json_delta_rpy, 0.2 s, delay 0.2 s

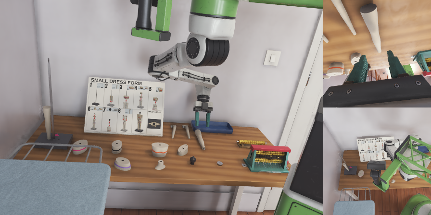R 450 -394 100, -32 41 -86, -79 -61 0, 48. Base. Camera -2 776 683, 48 -79 -38, -82 -56 10

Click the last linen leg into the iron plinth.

{"arm": {"position": {"x": -0.7, "y": 0.1, "z": -24.9}, "rotation": {"roll": 0.1, "pitch": 0.0, "yaw": 0.5}}}
